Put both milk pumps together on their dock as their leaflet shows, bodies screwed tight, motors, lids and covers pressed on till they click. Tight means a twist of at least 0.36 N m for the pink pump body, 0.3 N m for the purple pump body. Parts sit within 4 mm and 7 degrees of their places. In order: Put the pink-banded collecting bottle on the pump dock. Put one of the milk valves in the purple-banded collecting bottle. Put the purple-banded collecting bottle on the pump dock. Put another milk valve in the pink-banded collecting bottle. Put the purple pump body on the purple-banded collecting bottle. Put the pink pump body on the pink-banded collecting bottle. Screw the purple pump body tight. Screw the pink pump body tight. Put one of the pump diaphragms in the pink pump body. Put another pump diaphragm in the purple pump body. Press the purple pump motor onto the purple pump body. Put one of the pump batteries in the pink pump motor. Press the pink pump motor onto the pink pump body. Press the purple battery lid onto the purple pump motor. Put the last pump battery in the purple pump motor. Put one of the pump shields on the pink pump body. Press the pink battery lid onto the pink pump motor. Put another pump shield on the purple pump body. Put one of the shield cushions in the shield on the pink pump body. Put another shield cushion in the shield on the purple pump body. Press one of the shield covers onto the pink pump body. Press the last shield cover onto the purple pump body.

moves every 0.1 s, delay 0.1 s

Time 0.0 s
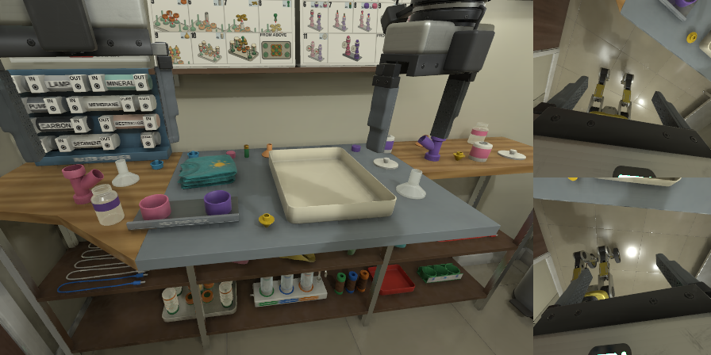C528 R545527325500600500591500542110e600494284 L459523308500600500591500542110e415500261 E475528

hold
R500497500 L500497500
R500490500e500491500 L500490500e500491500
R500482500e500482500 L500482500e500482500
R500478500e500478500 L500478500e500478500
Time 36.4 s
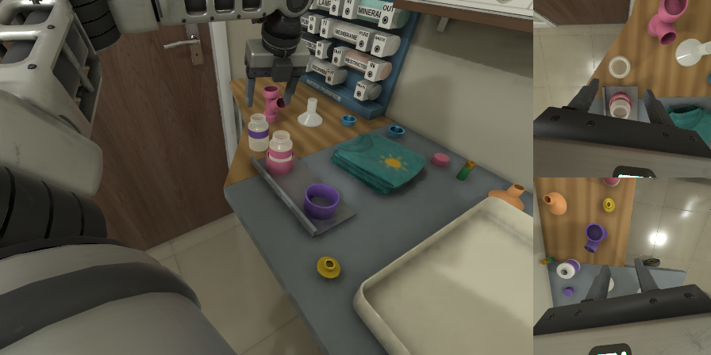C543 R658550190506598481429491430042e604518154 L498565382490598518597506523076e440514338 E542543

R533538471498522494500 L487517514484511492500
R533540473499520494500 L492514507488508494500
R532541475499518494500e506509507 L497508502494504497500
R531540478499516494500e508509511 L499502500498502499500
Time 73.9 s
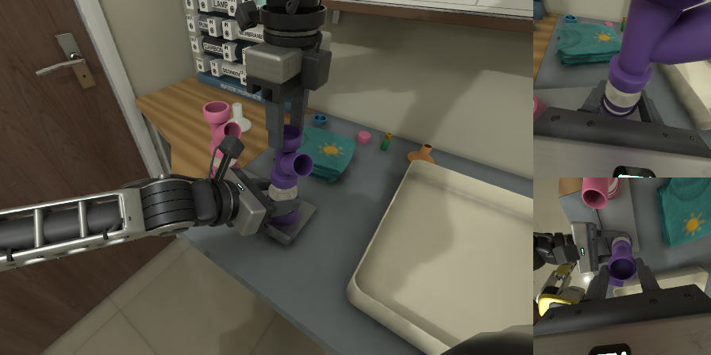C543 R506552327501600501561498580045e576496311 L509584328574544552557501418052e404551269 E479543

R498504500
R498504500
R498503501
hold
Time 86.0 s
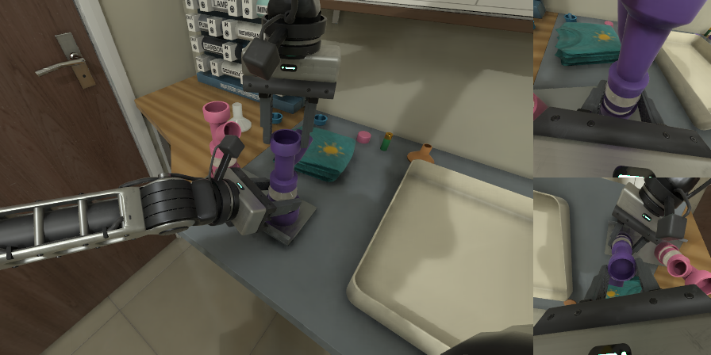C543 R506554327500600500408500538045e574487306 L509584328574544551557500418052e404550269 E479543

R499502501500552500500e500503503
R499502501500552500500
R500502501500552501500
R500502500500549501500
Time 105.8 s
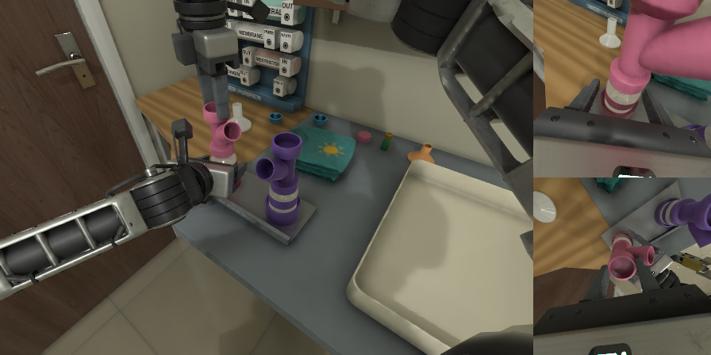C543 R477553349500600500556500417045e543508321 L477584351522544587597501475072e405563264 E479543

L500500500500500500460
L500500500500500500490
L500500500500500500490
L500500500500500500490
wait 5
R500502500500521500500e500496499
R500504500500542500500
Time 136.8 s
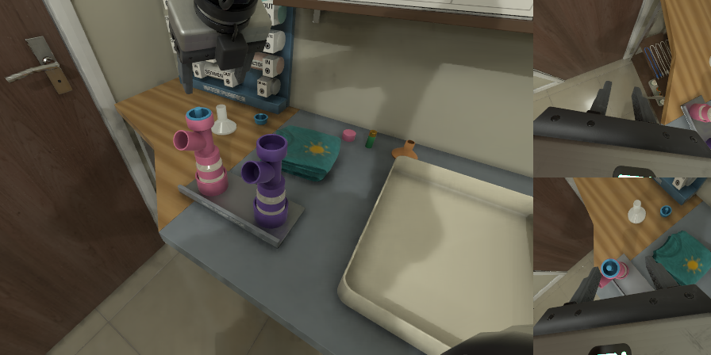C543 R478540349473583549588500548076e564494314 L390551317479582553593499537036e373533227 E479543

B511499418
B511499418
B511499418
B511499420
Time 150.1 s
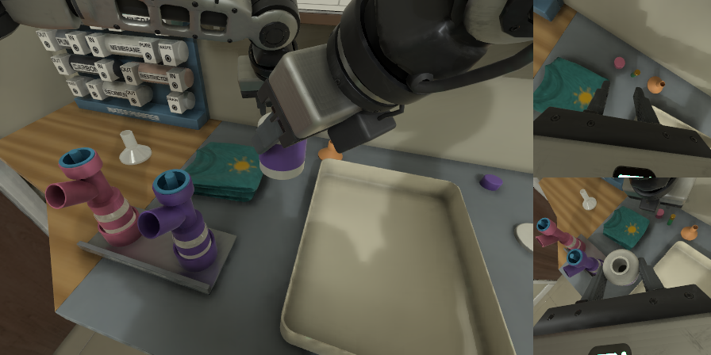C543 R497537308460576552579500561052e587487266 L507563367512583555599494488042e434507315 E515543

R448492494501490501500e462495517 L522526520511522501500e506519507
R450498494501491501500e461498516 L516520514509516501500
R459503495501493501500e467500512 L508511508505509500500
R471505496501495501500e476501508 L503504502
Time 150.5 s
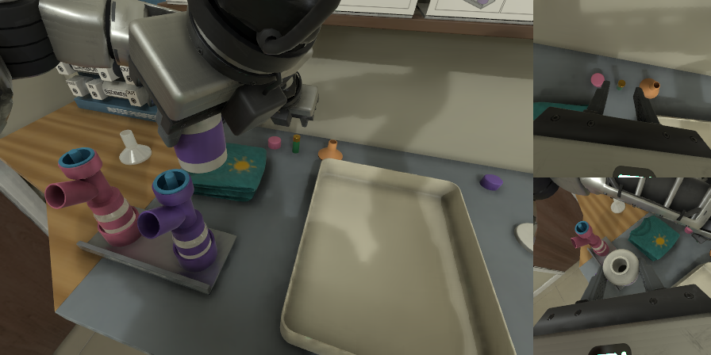C543 R475535305453575546570500572052e571486273 L516573374527575561592500460042e436513317 E515543

R485503498
R496501499
hold
hold
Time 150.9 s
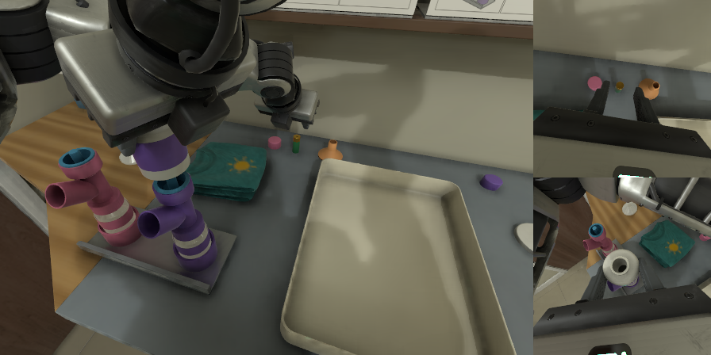C543 R469536305451574545567500574052e567486274 L516574375528574561591500459042e436513317 E515543

R500502500 L502506504
R500504500 L504513509
R500509500 L505518511
R500512500499499500500 L504520510
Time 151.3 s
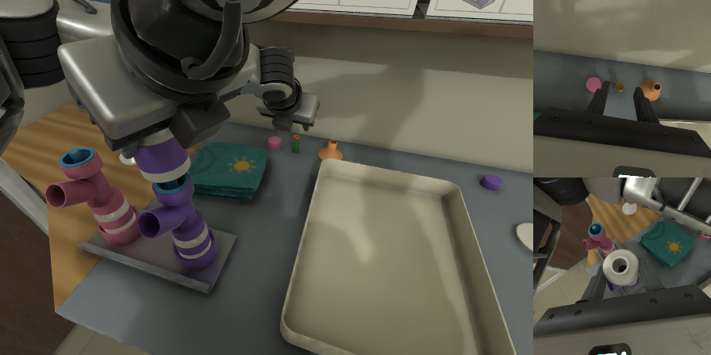C543 R469537305451574546567500574052e567486275 L517577377528574561591500459042e439517318 E515543

R500514500 L503519507
R500514500 L501516504
R500513500 L500512501
R500510500 L500508500500500501460
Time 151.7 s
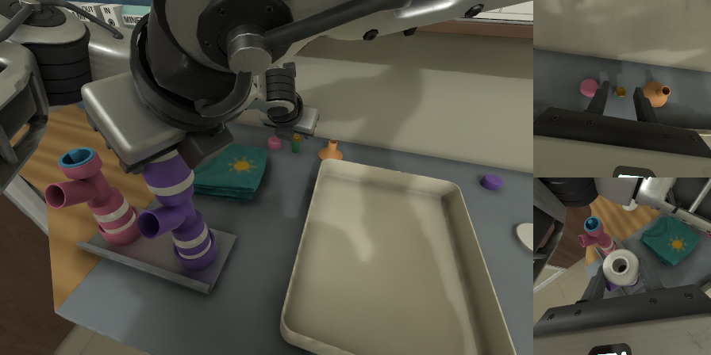C543 R469543305450575544567500574052e567489276 L518585380528574561591500459042e441521319 E515543

R500507500 L500504500500500501460
R501507500 L500501500500500500460
R501507500
L500500500
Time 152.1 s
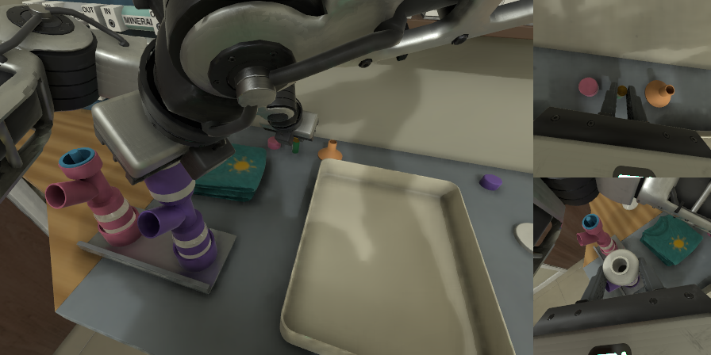C543 R469545305450574545567500574052e567489277 L518587380527574561591500459017e441522319 E515543

L500496499
L499490498
L497483495e496487498
L496479492e491483496
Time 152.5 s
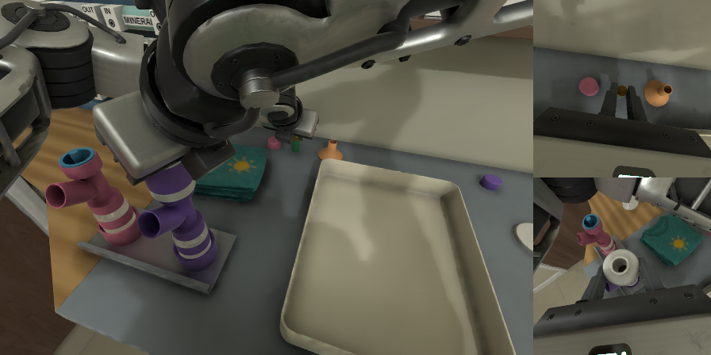C543 R469545305449574545567500575052e567489277 L518584379527574561591500459017e440519319 E515543

L495480491
L496484492
L498491496
hold
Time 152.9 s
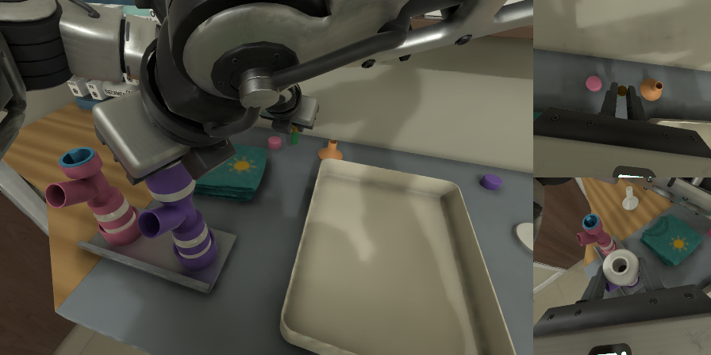C543 R469544305449574545567500575052e567489277 L516576375527574561591500459017e436514317 E515543

hold
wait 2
R501503500499501499500
R501500500499502498524
hold
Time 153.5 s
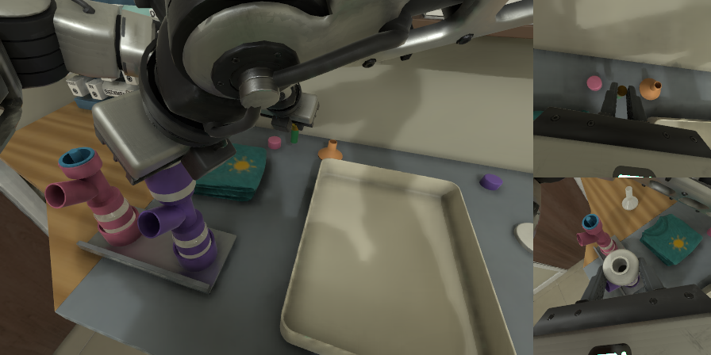C543 R469545305451574545568500574069e567488276 L516576375527575561591500459017e436514317 E515543

R500499500 L500499500
hold
R500498500
R500491500
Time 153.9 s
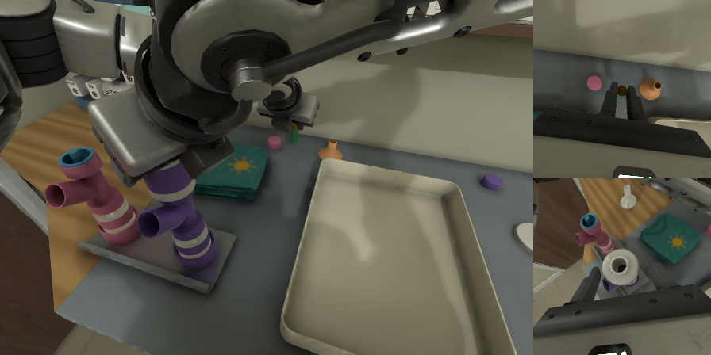C543 R469544305451575545568500573076e566488276 L516575375527575561591500459017e436514317 E515543

R502482499
R508475498498502500500
R517471498496505500500
R531477501492512499500e520490486
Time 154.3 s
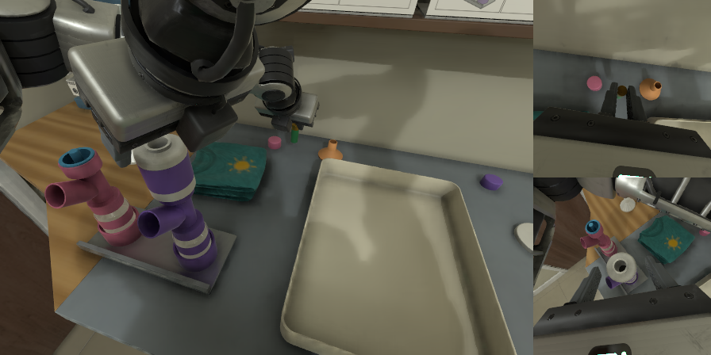C543 R473534304453576545571502571076e570485273 L516575375527574561591500459017e437514317 E515543

R544486504488518498500e524492485
R553494507486522498500e527497486
R558499508485525497500e527499486
R560502508486527496500e524499485
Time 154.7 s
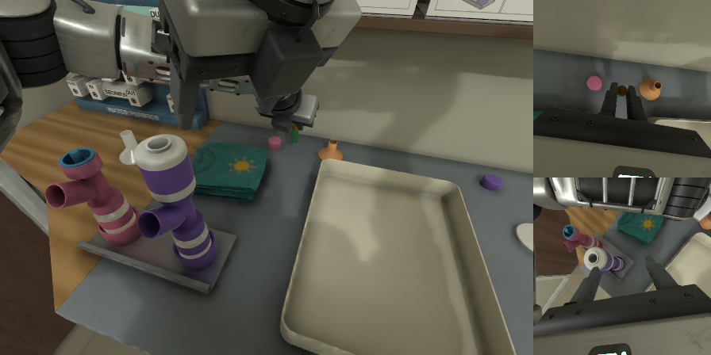C543 R495530306469586541589511543076e582484266 L516576375527575561591500459017e436514317 E515543

R560503507487528496500e523499484
R561503505489528496500e522500483
R562503504491527495500e521500483
R561504503492527495500e520501483
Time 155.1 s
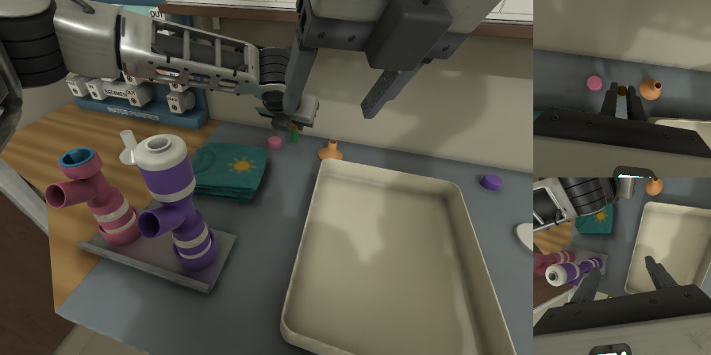C543 R522531309490594534599510502076e592484259 L516576375527575561591500459017e436514317 E515543

R561504501493527495500e519502483
R561505500494526494500e518503482
R561505499496525493500e517503482
R561506498497524493500e517504482
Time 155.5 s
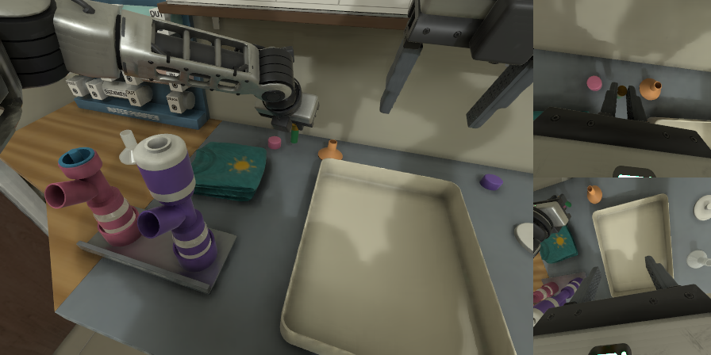C543 R549533309509596526593501463076e601485251 L516575375527575561591500459017e436514317 E515543

R561507497498523493500e517506483
R560507496499523493500e517508483
R560508495500522493500e516508483
R560509494501520493500e516509482
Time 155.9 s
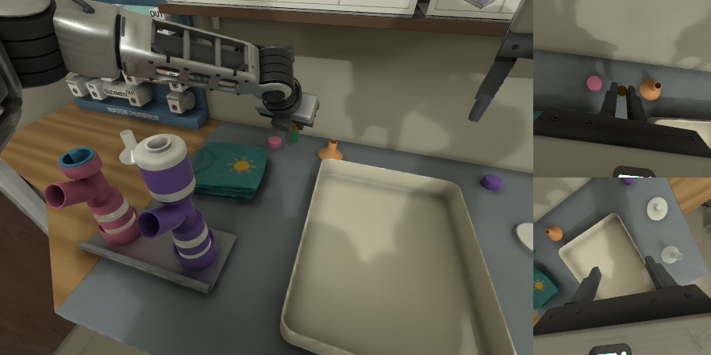C543 R575536307526595517574492434076e608488243 L516575375527574561591500459017e436514317 E515543

R559509493501519493500
R559510492501519492500
R559510492502518492500
R558511491503517493500e513514482
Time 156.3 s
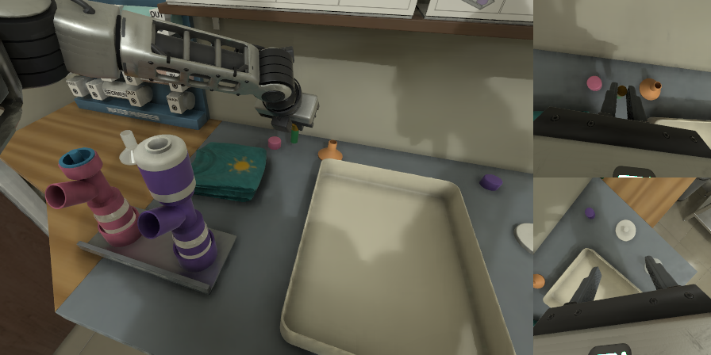C543 R601540303539592510552487415076e616494235 L516576375527575561591500459017e437514317 E515543

R558512491503516493500e512514483
R558512491503514493500e511515484
R557513490503513493500
R557514490503513493500
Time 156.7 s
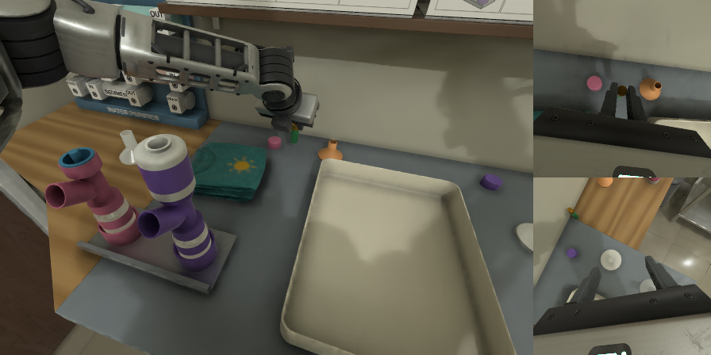C543 R626545299549587504530487405076e621501228 L516575375527575561591500459017e436514317 E515543

R557515489503512493500e511524488
R556515489503511493500e511526488
R556516489504510493500e509525489
R555516489504509494500e506520490
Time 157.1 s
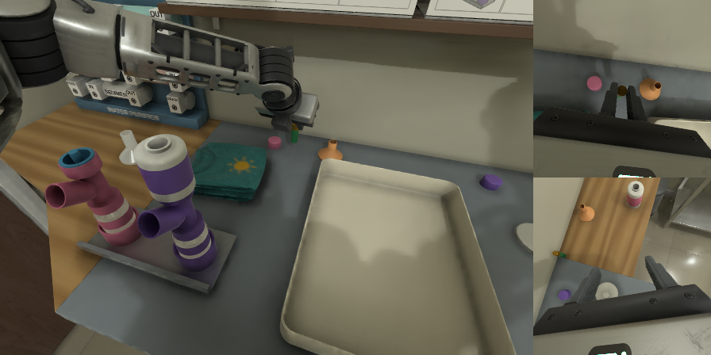C543 R651552294557582499512490401076e625512223 L516576375527574561591500459017e436514317 E515543

R555517489503508494500e505519494
R555518489503508494500e504517496
R555518488503507495500e503516498
R554518489503506495500e502512502
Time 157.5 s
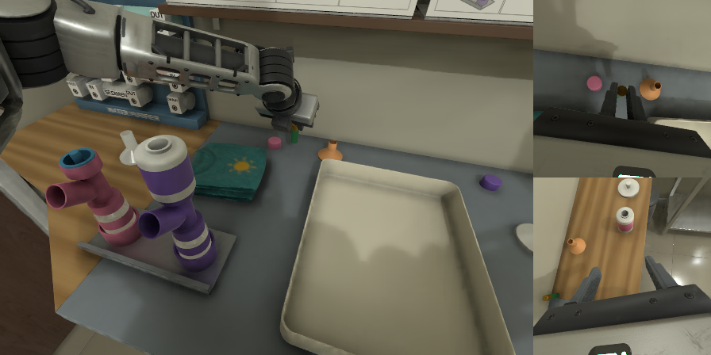C543 R675560288562578495499494400076e627519221 L516576375527575561591500459017e436514317 E515543

R553519489503505495500e501506505
R552520490503504496500
R550519490502504496500
R541516492502503496500
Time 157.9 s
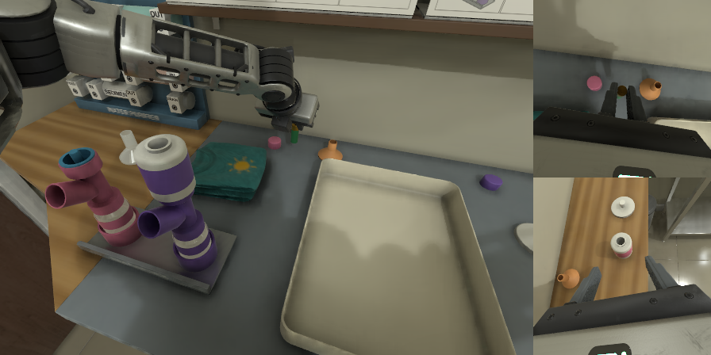C543 R698569283565575492490498400076e627522225 L516576375527574561591500459017e436514317 E515543

R530511495502502497500
R516505499
R505501501
hold
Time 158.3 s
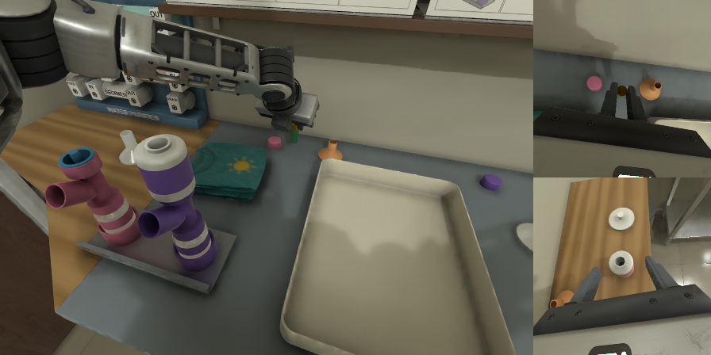C543 R706572281567574492488500401076e626523228 L516576375527575561591500459017e437514317 E515543

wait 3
R500500501
hold
R500501501
hold
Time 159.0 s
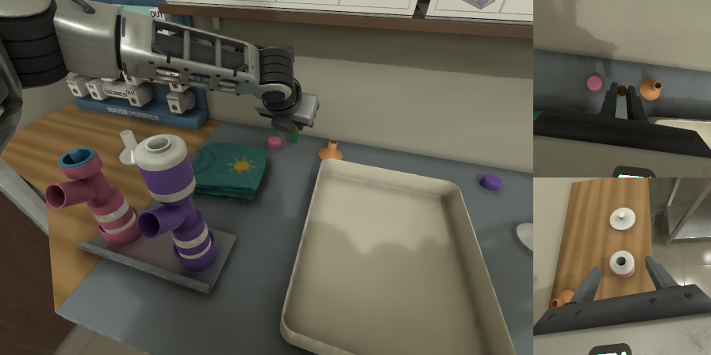C543 R706572282567574492489500401076e626523229 L516576375527575561591500459017e437514317 E515543

hold
hold
R506503500 L492506492500498500500
R512508501500500501500 L482512484500497500500
R513512501 L468514481500496500500
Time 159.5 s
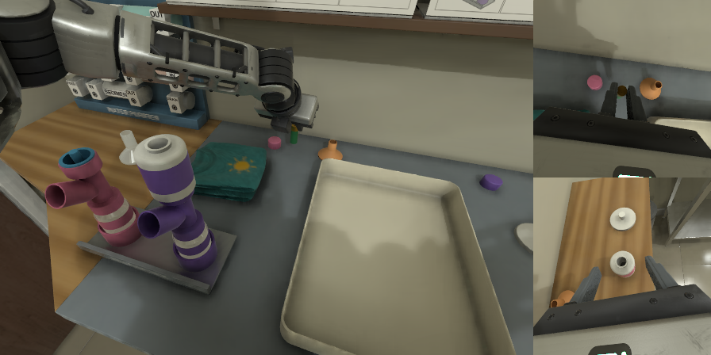C543 R708573282567574492488500401076e626524232 L514577373526574561592500460017e433515317 E515543

R512515501 L458513483500495500500e463500491
R508517500500499500500 L450506489500495500500e459499487
R503519500 L446498497500496500500e455499482
R501519500 L445490504499496500500e455498478
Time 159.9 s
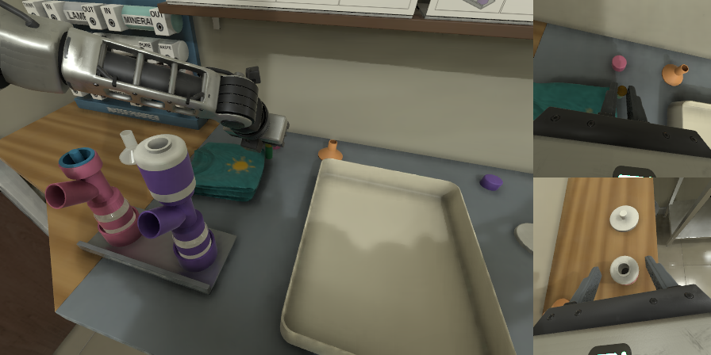C543 R712580282566574492489500401076e625528237 L494581367522574563594500467017e415515311 E515543

R500518500 L447483509499496500500e460496476
R500514499 L450477512500497501500e465495475
R500508499500500500460 L453472513500498501500e469496475
R500503500500500500460 L457467513500498500500e475496477
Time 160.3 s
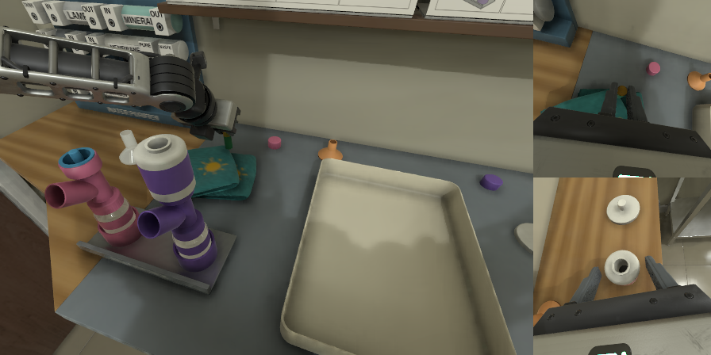C543 R712587282566574492489499401076e625530238 L471572371519574564596500471017e398513300 E515543

R500501500500500500460 L461462513500497500500
R500501500500500500490 L467456510
R500501500500500500490 L476455507500498500500
R500501500500500500490 L487472504
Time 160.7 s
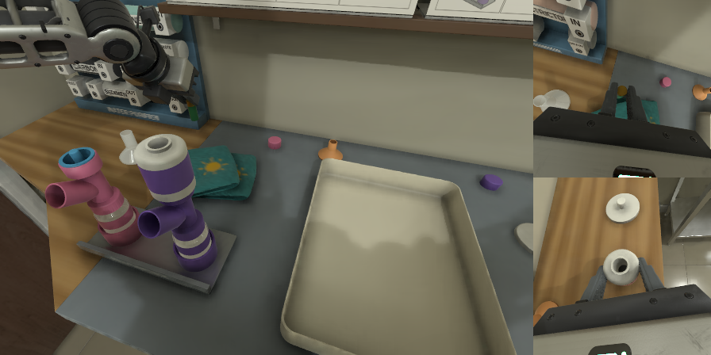C543 R712588282567574492489500401052e625531238 L455555376518574565597500474017e391512292 E515543

L496491502
hold
hold
hold
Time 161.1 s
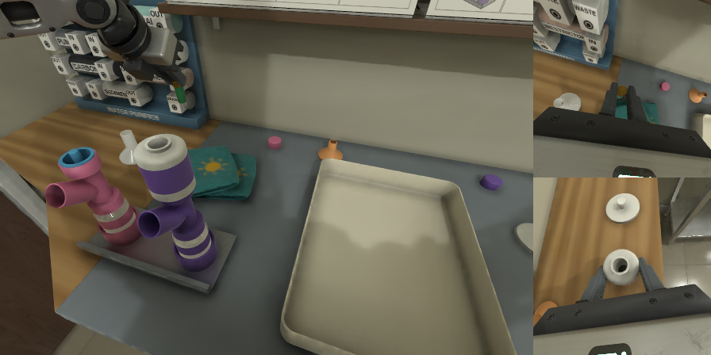C543 R712588282567574492489500401052e625530238 L453550376517574565597500475017e391511292 E515543

hold
R498495500 L499477499
R495488501501500501500 L498453498e503484496
R489479503 L503444493500500501500e507478497
R480475506500498501500 L510447489500499501500e510478499
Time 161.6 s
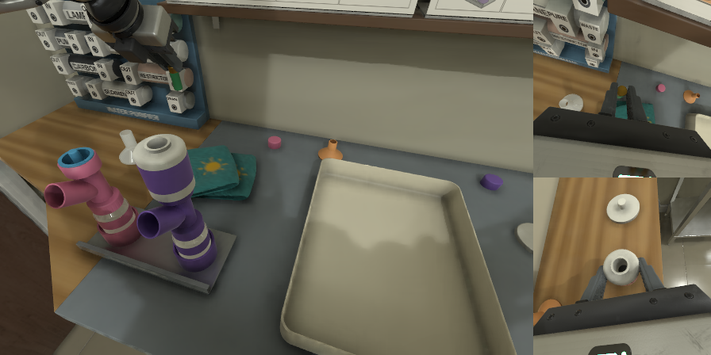C543 R710584282566575493489500401052e625527234 L453537376517574565597500475017e393506291 E515543

R469479513499495502500 L517451486e513477501
R460484520498493503500 L520455483e514477501
R453489524498491504500 L519464485e513480500
R448492526498489505500 L516475489
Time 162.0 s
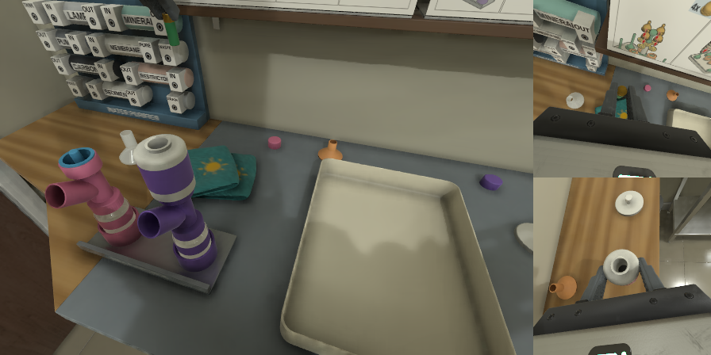C543 R695576289564577497498498400052e626523227 L460516369516575565597501476017e398496291 E515543

R446492526498487506500 L509486494
R445491525498487506500
R444490523498487505500e499493501
R443489521498486505500e498490502
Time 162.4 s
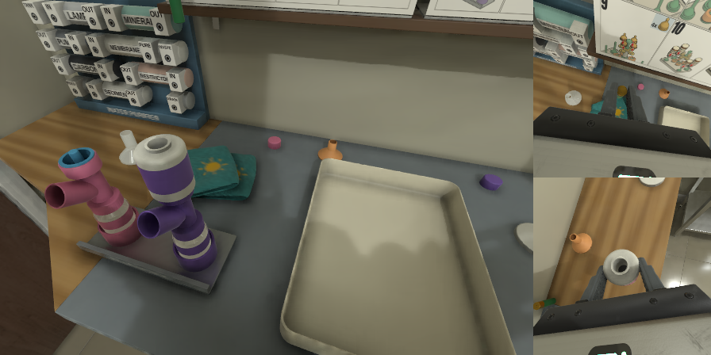C543 R672572300557582507517496402052e626520226 L464511367516575565597500476017e400494291 E515543

R443488519498486505500
R443487518499485505500
R442487517499485504500
R442487515499485504500
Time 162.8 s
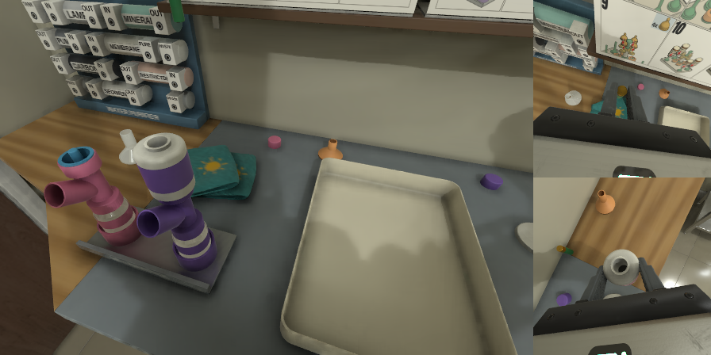C543 R647566308549585517538496408052e626517228 L464511367516575565597500476017e400494291 E515543

R442485514500485504500
R442485514500485504500e495487512
R442485514500484503500e494485514
R442485513500484503500e493486516
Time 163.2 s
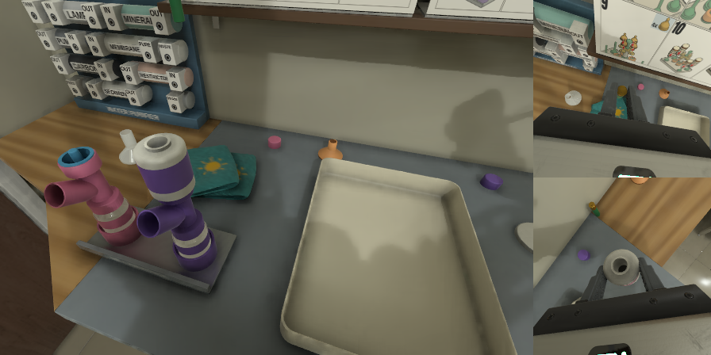C543 R621560314540588527558498419052e624512233 L464511367516574565597500476017e400494291 E515543

R442484512501484503500
R442484512501485502500
R442485512501485502500
R442486512502484502500
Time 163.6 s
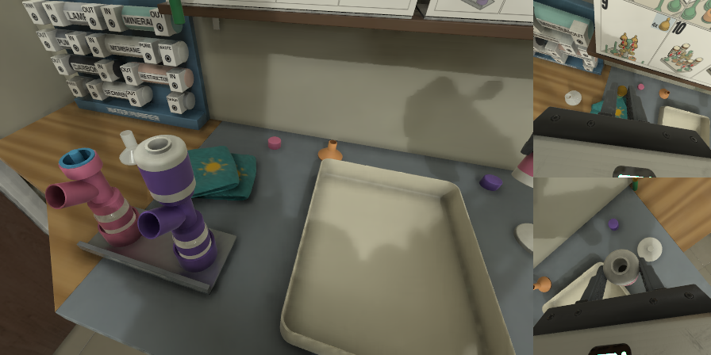C543 R595553320530588536576501435052e619507242 L464511367516575565597500476017e400494291 E515543

R443486513503484501500e483484523
R443486514503485500500e480483524
R442486515503485501500e478486526
R443487515503485501500e476488526
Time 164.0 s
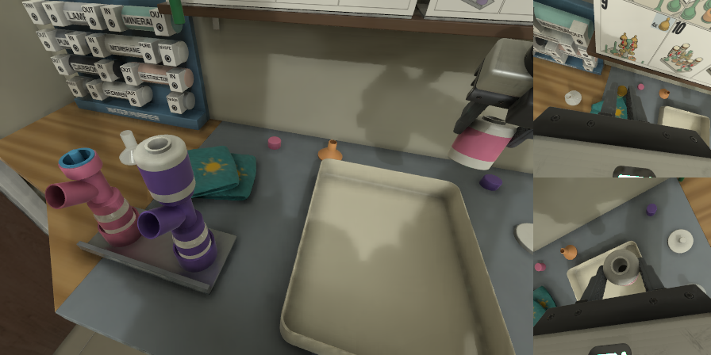C543 R570547325520587545589503455052e610500253 L464511367516575565597500476017e400494291 E515543

R443488516503485500500e474488526
R443488517504485500500
R443489518505486500500
R444490519505486499500
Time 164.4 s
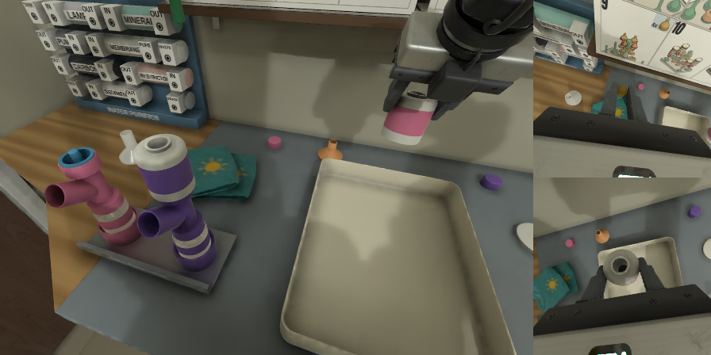C543 R544541333508585553597505476052e598495265 L464511367516575565597500476017e400494291 E515543

R444490521505486499500
R444491522505486499500
R445493523505487499500e461497520
R446493524506487499500
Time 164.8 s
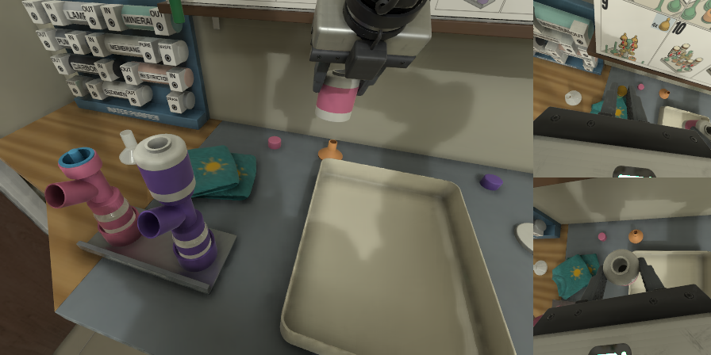C543 R519538342498581559600504498052e581494275 L464511367516575565597500476017e400494291 E515543

R447493525506488499500
R449494525506489499500
R459496521505491499500
R470497516504493499500
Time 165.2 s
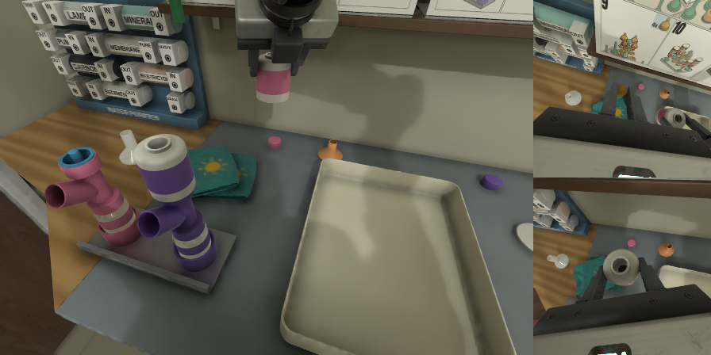C543 R496535353489576564599502515052e563496282 L464511367516575565597500476017e400494291 E515543

R485498509
R496499503501499500500
hold
hold
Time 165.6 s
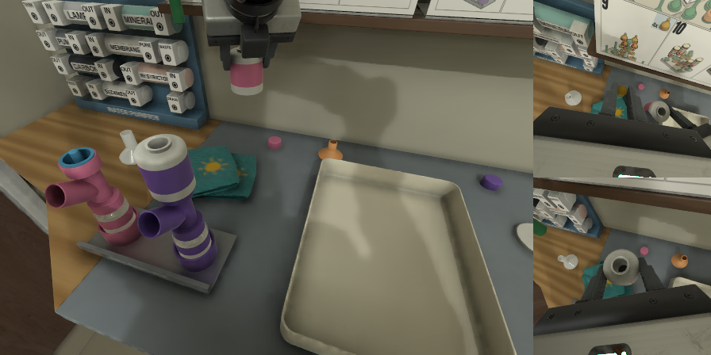C543 R490535356486574565598501520052e560497283 L464511367516575565597500476017e400494291 E515543

R501500500
hold
hold
R501500499
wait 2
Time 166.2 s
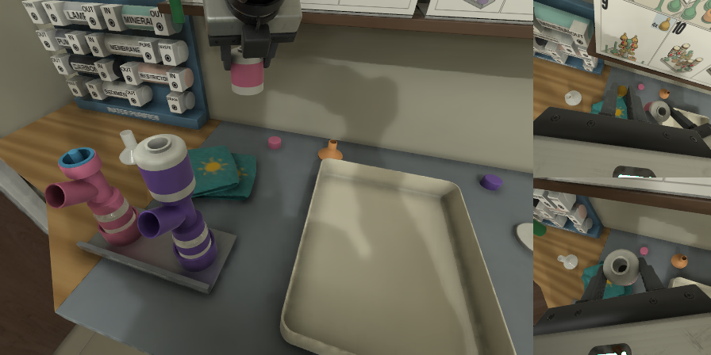C543 R491535356486574565598501520052e560497283 L464511367516575565597500476017e400494291 E515543

hold
B498500504
B494500515
B487500531
R498499499 L498499499 B480499546
